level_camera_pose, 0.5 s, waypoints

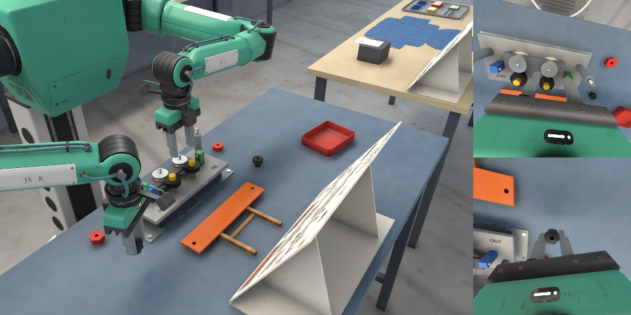R -212 636 605, 0 100 0, -23 0 -97, 28. L -142 587 887, 1 100 0, 58 -1 82, 51. Base. Camera 713, 0 57 82, 100 1 0
R447659401500600500477500403028 L464647472501600500558499582051 B500500500

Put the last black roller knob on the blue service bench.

R447672400500600500467500406015 L462647471500600500558500582051
